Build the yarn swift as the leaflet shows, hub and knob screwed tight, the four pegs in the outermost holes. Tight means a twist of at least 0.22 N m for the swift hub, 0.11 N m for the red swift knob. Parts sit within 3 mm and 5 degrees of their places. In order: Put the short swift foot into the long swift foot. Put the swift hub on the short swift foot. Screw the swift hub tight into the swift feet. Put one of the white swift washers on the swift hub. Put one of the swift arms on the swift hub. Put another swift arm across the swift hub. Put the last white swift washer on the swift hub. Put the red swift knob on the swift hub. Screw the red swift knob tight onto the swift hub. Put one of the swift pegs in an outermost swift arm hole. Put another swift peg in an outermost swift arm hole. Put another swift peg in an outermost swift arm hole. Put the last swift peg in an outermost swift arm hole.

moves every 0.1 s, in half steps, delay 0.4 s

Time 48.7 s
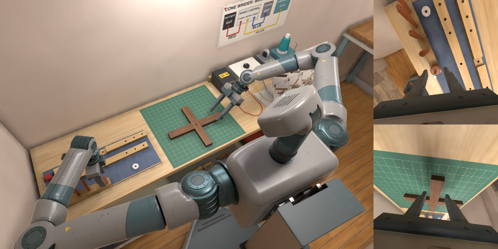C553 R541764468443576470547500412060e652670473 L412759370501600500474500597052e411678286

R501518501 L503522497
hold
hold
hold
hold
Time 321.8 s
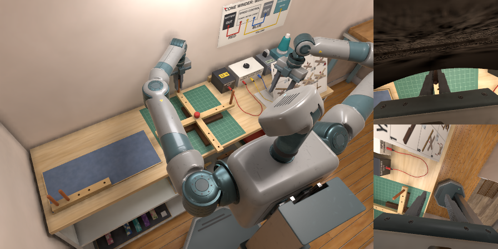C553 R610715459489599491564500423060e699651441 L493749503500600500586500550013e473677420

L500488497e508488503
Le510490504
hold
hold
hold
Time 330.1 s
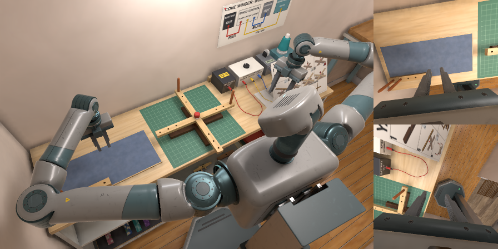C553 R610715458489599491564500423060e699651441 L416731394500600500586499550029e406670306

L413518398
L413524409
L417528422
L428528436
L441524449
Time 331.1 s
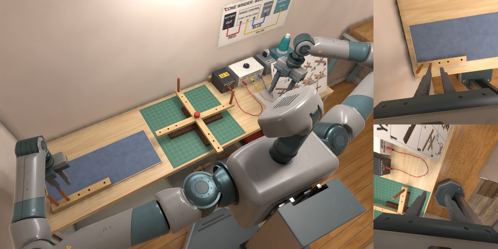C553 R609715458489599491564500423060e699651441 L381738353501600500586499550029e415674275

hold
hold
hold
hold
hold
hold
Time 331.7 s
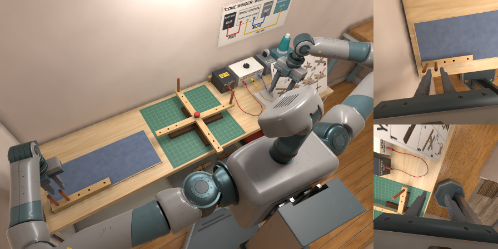C553 R610715458489599491564500423060e699651441 L377739350500600500586500550029e416674274

L504498501
hold
L504498501
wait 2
L504504499
L504510499
L506524497
L504536499
L503546497
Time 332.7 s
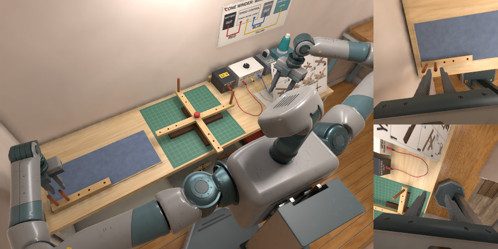C553 R610715458489599491564500423060e699651441 L378739350500600500586500550029e415674274

L501548499
L500548500
L503548500
L503548500
L503544500
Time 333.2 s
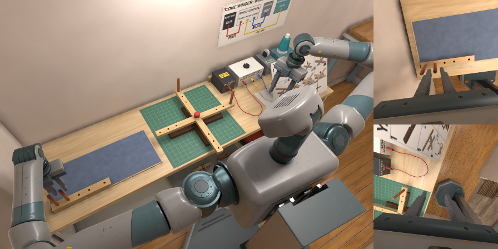C553 R610715458489599491564500423060e699651441 L378745350500600500586500550029e416675274

L501536499
L501526499
hold
hold
hold
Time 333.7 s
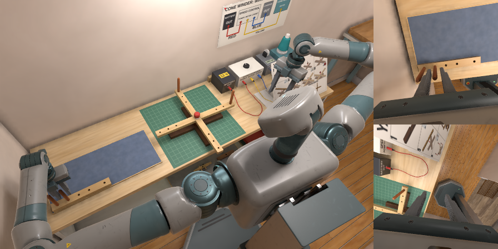C553 R610715458489599491564500423060e699651441 L378755350500600500586500550029e415675275

L501498499500500500471
hold
hold
hold
hold
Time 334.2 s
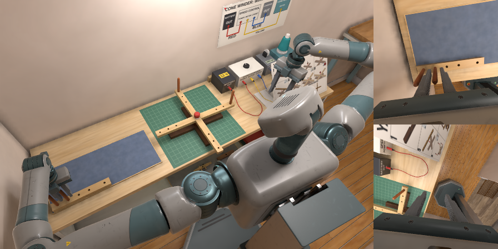C553 R610715458489599491564500423060e699651441 L378759350500600500586500550029e415675275

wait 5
L503490500
L503482500
L501464499
L501448499e503502494
L508434500e503502494
L520428506e501502496
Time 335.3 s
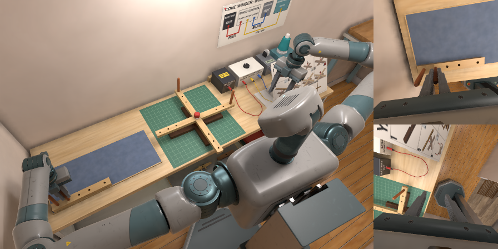C553 R609715458489599491564500423060e699651441 L378758350500600500586500550013e415675275

L552438519e501498499
L585452531500500500500e499498501
L613470540e497498506
L629478544e494498511
L634486544e491498520
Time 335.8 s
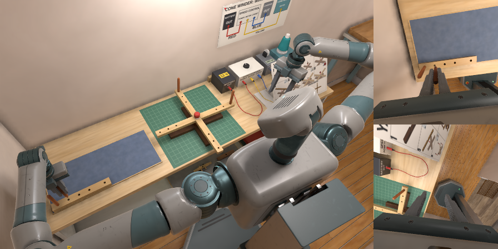C553 R610715458489599491564500423060e699651441 L379747351500600500586500550013e416675274

L638490546
L637492547
L638492548
L640490547
Re499498501 L643488544e474492576
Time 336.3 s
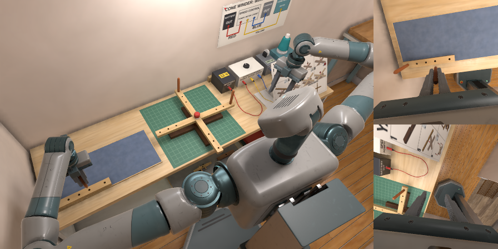C553 R610715458489599491564500423060e699651441 L402742359499600500586501550013e415675275

L643488544e473488589
L640486544e473482603
L638486546
L638488546
L638490546
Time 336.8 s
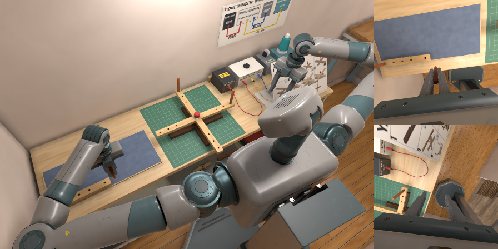C553 R610715459489599491564500423060e699651441 L430740369499600500586501550013e411675285

L629490547
L592492536
L551496520
hold
hold
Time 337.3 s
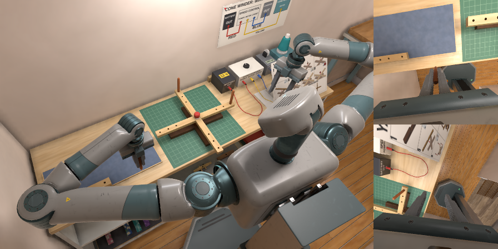C553 R610715459489599491564500423060e699651441 L458738379499600500586501550013e406671309

hold
hold
hold
hold
hold
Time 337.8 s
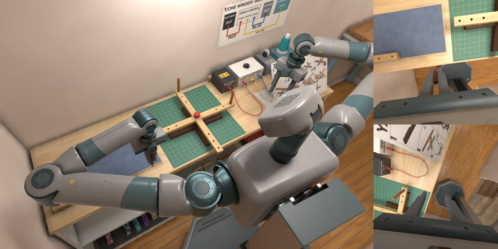C553 R610715458489599491564500423060e699651441 L467737382500600500586500550013e405670324

hold
hold
L500500497
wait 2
L506496503
L513494510
L524492524e504488550
L538492538e508486576
L556490554e514482605
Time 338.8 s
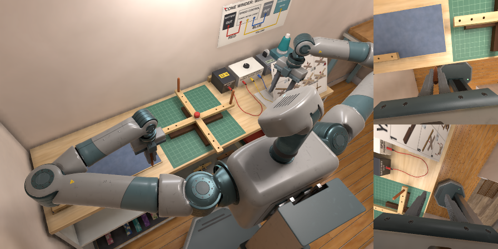C553 R610715459489599491564500423060e699651441 L467737382500600500586500550013e405670324

L575488564e524480629
L593486568
L607486565
L617488556
L621492546
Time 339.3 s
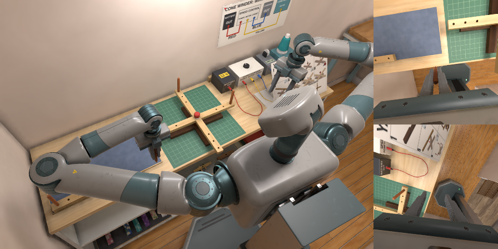C553 R610715459489599491564500423060e699651441 L472736388500600500586500550013e406668334

L626494541
L627494540500500497500
L626494536
L619494529
L610498520
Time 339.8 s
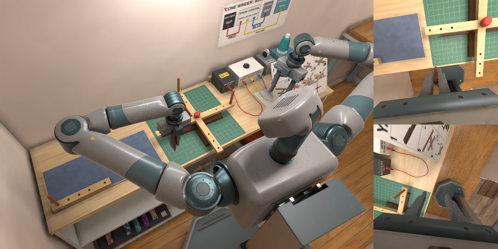C553 R610715459489599491564500423060e699652441 L493734401499600500586501550013e416664366

L602502512
L596504506
L591504503
L586504502
L581506502
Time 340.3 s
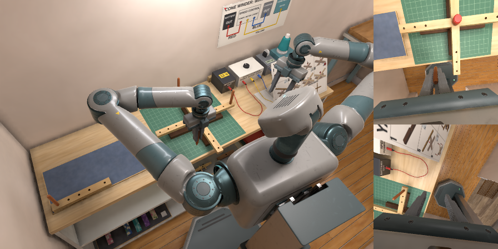C553 R610715459489599491564500423060e699652441 L518733409500600499586500550013e435662393

L559516500
L537526497
L514530497
L504526496
L500516497
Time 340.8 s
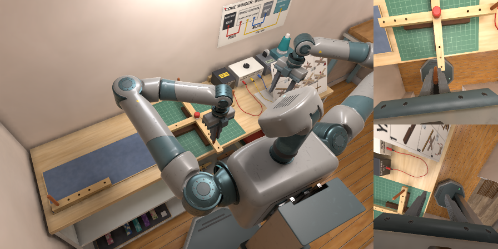C553 R610715459489599491564500423060e699651441 L537734410500600499586500551013e452661408

hold
hold
hold
hold
hold
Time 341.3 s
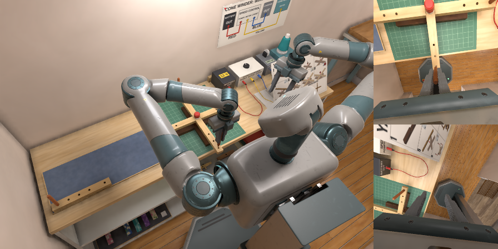C553 R610715459489599491564500423060e699651441 L541740410501600500586500550013e457665411

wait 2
L500502497
L501504496
L501508496
L500508497
L500508497
L500506497
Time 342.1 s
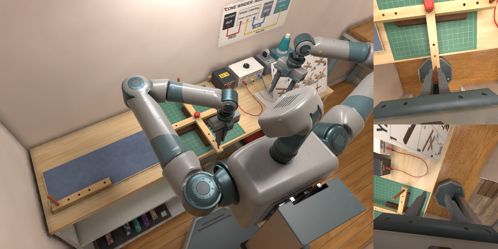C553 R610715459489599491564500423060e699651441 L542740410501600500586500550013e457665411

L500504497
hold
hold
hold
hold
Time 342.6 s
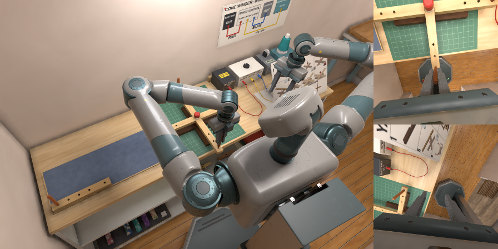C553 R610715459489599491564500423060e699651441 L542742410501600500586500550013e457667412

hold
hold
L496498496
hold
hold
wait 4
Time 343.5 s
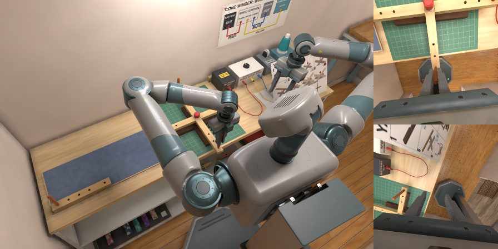C553 R610715459489599491564500423060e699651441 L542742410501600500586500550013e457667411

hold
hold
hold
L500500497
hold
L503502497
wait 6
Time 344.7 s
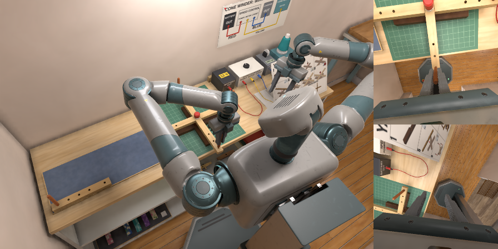C553 R610715459489599491564500423060e699651441 L542742410501600500586500550013e457667412

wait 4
L500500497
L500504497
L500506497
L500508497
L500508497
L500508497
hold
hold
hold
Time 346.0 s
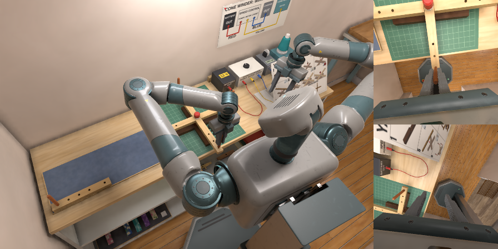C553 R610715459489599491564500423060e699651441 L542743410501600500586500550013e458668412

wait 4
L499502499
L499504499
L499508499
L499508496
L500508497
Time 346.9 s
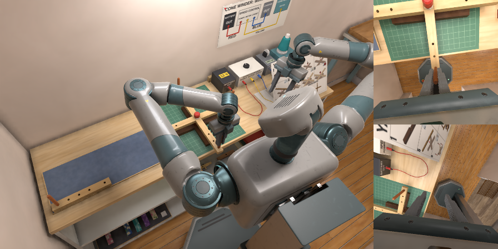C553 R610715459489599491564500423060e699651441 L542745410501600500586500550013e458669412

L500508497
hold
hold
hold
hold
